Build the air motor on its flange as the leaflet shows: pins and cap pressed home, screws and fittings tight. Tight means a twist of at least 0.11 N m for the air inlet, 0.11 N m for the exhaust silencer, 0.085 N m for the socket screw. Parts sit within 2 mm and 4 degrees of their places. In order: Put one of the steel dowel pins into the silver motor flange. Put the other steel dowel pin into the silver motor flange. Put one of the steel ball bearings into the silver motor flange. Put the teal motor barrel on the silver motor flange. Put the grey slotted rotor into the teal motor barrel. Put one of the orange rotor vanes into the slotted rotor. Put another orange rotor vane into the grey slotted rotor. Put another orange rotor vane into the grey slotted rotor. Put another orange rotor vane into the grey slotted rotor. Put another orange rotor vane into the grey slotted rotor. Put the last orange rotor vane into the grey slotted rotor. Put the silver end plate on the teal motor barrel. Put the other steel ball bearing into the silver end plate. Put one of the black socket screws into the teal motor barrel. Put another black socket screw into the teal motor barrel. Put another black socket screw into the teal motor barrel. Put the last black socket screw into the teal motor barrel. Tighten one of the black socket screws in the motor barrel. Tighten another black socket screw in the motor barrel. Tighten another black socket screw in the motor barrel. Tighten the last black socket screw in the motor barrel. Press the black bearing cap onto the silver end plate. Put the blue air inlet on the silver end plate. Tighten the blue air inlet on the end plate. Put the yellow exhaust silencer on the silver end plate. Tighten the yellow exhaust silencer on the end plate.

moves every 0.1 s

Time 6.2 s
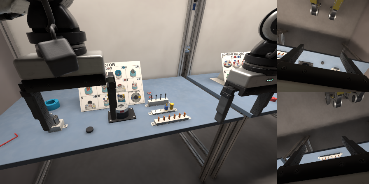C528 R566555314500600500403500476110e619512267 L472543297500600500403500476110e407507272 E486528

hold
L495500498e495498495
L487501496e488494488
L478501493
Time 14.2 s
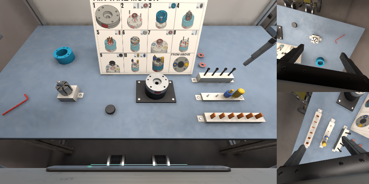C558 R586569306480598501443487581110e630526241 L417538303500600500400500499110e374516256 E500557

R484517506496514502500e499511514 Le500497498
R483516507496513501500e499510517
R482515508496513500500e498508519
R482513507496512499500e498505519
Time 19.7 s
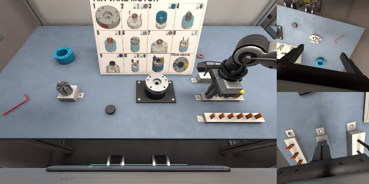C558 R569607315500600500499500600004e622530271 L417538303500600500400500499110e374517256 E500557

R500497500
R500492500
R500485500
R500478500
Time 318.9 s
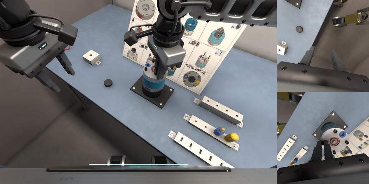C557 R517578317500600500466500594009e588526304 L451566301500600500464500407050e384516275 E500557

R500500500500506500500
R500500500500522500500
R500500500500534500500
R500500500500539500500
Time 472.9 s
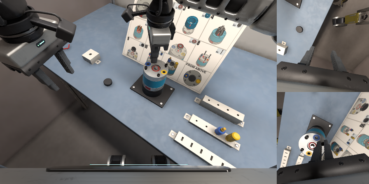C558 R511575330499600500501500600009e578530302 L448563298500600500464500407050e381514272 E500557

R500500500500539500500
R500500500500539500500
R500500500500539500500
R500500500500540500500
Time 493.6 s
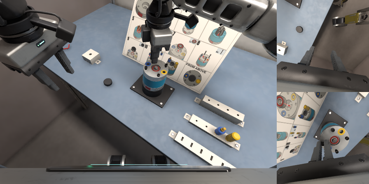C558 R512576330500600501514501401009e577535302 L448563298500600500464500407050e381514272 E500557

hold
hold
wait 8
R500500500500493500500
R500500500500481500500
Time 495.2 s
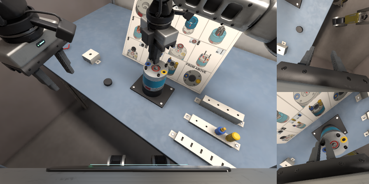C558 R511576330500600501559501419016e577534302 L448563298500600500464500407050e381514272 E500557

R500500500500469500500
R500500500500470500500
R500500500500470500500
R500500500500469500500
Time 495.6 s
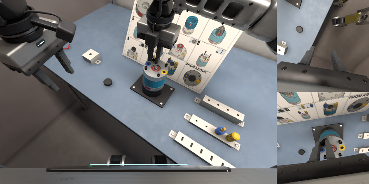C558 R511576330499600501589501454016e577533302 L448563298500600500464500407050e381514272 E500557

R500500501500470500500
R500500501500470500500
R500500500500469500500
R500500499500469500500
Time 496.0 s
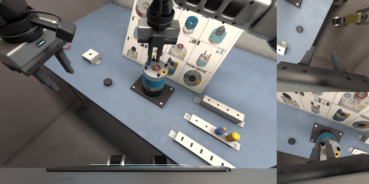C558 R511576330499600500600501499016e577532302 L448563298500600500464500407050e381514272 E500557

R500500499500470500500
R500500500500470501500
R500500500500470501500
R500499500500470500500
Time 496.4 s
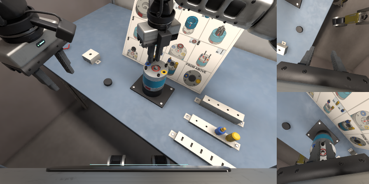C558 R511576330498600500590502544016e578532302 L448563298500600500464500407050e381514272 E500557

R500499500501469500500
R500500500501469500500
R500500500500470500500
R499500500500470500500
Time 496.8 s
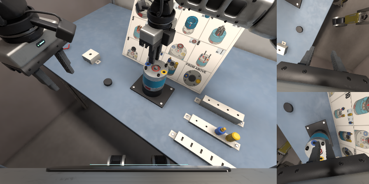C557 R515576334499600500562501579016e581532306 L451564303500600500463500407050e384514278 E500557

R500500500500470500500
R500500500500470500500
R500500501500469500500
R500500500500469500500
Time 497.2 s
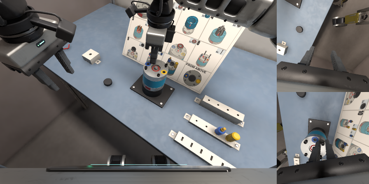C557 R515576334499600499520501598016e581531306 L451564303500600500463500407050e384514278 E500557

R500500500500470500500
R500500500500477500500
R500500500500489500500
hold
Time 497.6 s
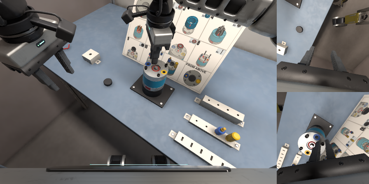C558 R511576330499600499486501599016e578530302 L448563298500600500464500407050e381514272 E500557

hold
hold
R500500499
hold
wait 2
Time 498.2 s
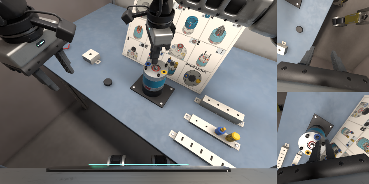C558 R511576329499600499486501599016e578530302 L448563298500600500464500407050e381514272 E500557

R500501500500500500496
hold
R500500500500500500497
hold
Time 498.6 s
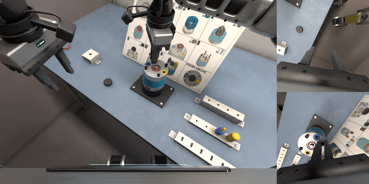C558 R511576330499600499486501599010e578531302 L448563298500600500464500407050e381514272 E500557

R500500500500500500497
hold
hold
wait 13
R500500500500509500500
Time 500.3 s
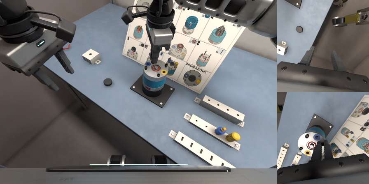C558 R511576330499600499488501599009e578531302 L448563298500600500464500407050e381514272 E500557

R500500500500524500500
R500500500500535500500
R500500500500539500500
R500500500500540500500
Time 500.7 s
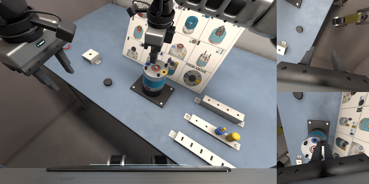C558 R511576330499600500539501592009e578531302 L448563298500600500464500407050e381514272 E500557

R500500500500540500500
R500500500500539500500
R500500500500539500500
R500500500500539500500
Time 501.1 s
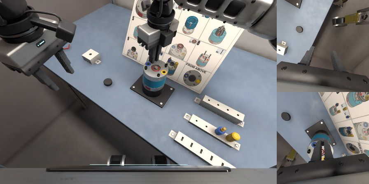C558 R511576330499600501584501554009e578532302 L448563298500600500464500407050e381514272 E500557

R500500500499539500500
R500500500499539500500
R500500500500539500500
R500500500500540500500
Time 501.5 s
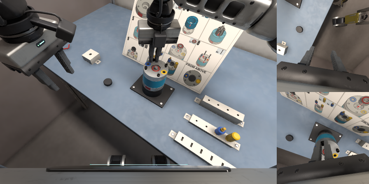C558 R511576330499600501600501498009e578533302 L448563298500600500464500407050e381514272 E500557

R500500500500540500500
R500500500500539500500
R500500500500539500500
R500500500500539500500
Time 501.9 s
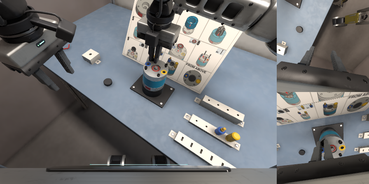C558 R511576330500600501581501441009e577533302 L448563298500600500464500407050e381514272 E500557

R500500500500539500500
R500500500500539500500
R500500500500539500500
R500500499500540500500
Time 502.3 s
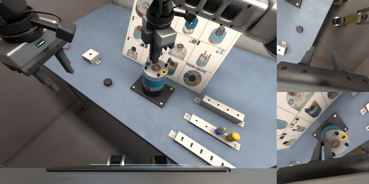C558 R512576330500600501534501406009e577534302 L448563298500600500464500407050e381514272 E500557

R500500499500531500500
R500500500500514500500
hold
hold
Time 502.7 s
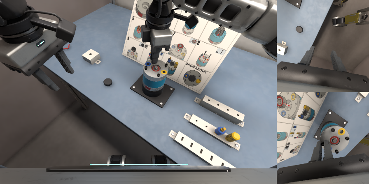C558 R512576330500600501514501401009e577535302 L448563298500600500464500407050e381514272 E500557

R500500500500500500508
hold
hold
hold
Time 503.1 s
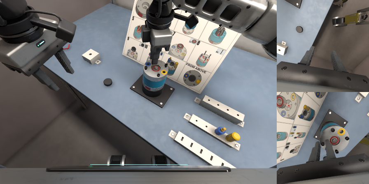C558 R512576330500600501514501401017e577535302 L448563298500600500464500407050e381514272 E500557

hold
hold
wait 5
R500500500500493500500
R500500500500481500500
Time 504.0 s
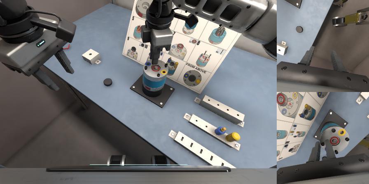C558 R512576330500600501522501403017e577535302 L448563298500600500464500407050e381514272 E500557

R500500500500472500500
R500500500500470500500
R500500500500470500500
R500500500500469500500
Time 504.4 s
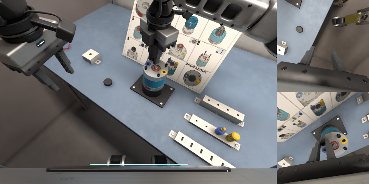C558 R511576330500600501563501422017e577534302 L448563298500600500464500407050e381514272 E500557

R500500500500469500500
R500500500500470500500
R500500500500470500500
R500500501500470500500
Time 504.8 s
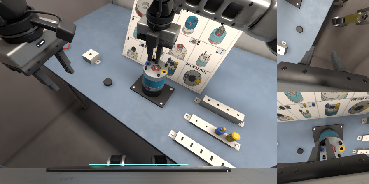C558 R511576330499600501591501459017e577533302 L448563298500600500464500407050e381514272 E500557

R500500501500470500500
R500500500500469500500
R500500500500469500500
R500500500500470500500
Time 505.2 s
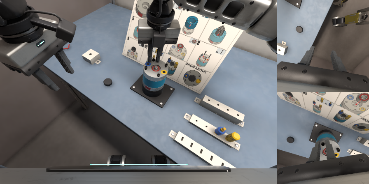C558 R511576330499600500600501505017e577533302 L448563298500600500464500407050e381514272 E500557

R500500500500470500500
R500500500500470500500
R500500500500470501500
R500500500500469501500
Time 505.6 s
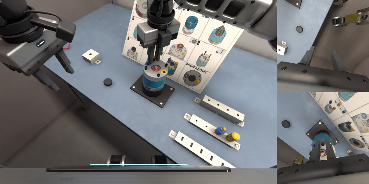C558 R511576330498600500587501549017e578532302 L448563298500600500464500407050e381514272 E500557

R500500500500469500500
R500500500500470500500
R500500499500470500500
R500500500501469500500
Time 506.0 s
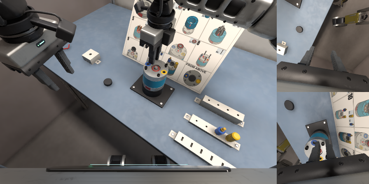C558 R511576330499600499556501583017e578532302 L448563298500600500464500407050e381514272 E500557

R500500500501469500500
R500500500500470500500
R500500500500470500500
R500500500500470500500
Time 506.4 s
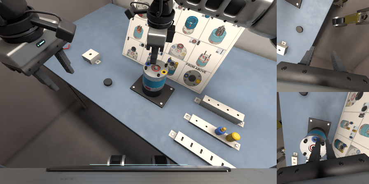C558 R511576330499600499513501599017e578531302 L448563298500600500464500407050e381514272 E500557

R500500500500470500500
R500500500500476500500
hold
R499500500500497500500
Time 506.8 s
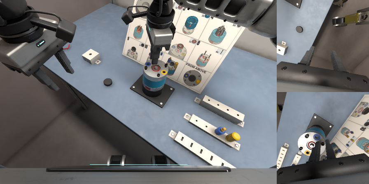C558 R511576330499600499486501599017e578531302 L448563298500600500464500407050e381514272 E500557

hold
R500500500
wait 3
R500500500500501500496
hold
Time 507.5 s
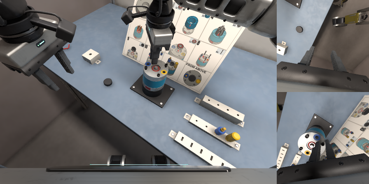C558 R511576330499600499486501599013e578531302 L448563298500600500464500407050e381514272 E500557

R500500500500500500497
hold
R500500500500500500497
hold
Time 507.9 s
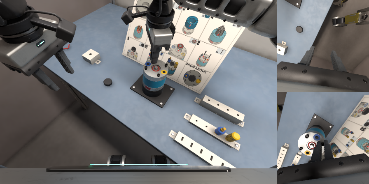C558 R511576330499600499486501599009e578531302 L448563298500600500464500407050e381514272 E500557

hold
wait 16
R500500500500509500500
R500500500500525500500
R500500500500535500500
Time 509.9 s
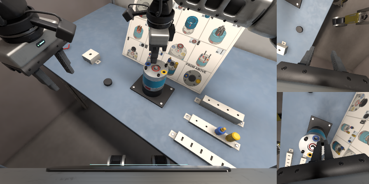C558 R511576330499600499511501599009e578531302 L448563298500600500464500407050e381514272 E500557

R500500500500539500500
R500500500500539500500
R500500500500539500500
R500500500500539500500
